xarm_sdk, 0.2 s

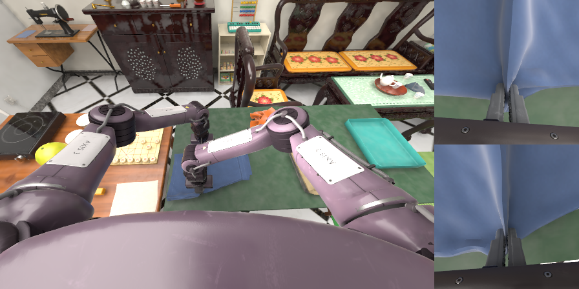R 317 85 816, 0 0 -100, 4 -100 0, 4. L 533 95 815, 0 1 -100, -4 100 1, 5. Base. Head 2 58. Camera 126 4 1517, 53 2 -85, 4 -100 0
right.set_servo_cartesian([317.0, 85.0, 815.7, 179.8, 0.2, 2.3])
right.set_gripper_position(29)
left.set_servo_cartesian([533.5, 94.7, 815.1, 179.6, 0.0, -177.5])
left.set_gripper_position(38)
base.move(0.0, 0.0, 0.0)
head.move(2.1, 57.5)

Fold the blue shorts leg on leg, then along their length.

right.set_servo_cartesian([322.9, 85.0, 815.1, 179.8, 0.2, 2.3])
right.set_gripper_position(7)
left.set_servo_cartesian([538.7, 94.5, 815.1, 179.6, 0.1, -177.5])
left.set_gripper_position(0)
base.move(-0.1, 0.0, 0.0)
head.move(2.2, 57.5)
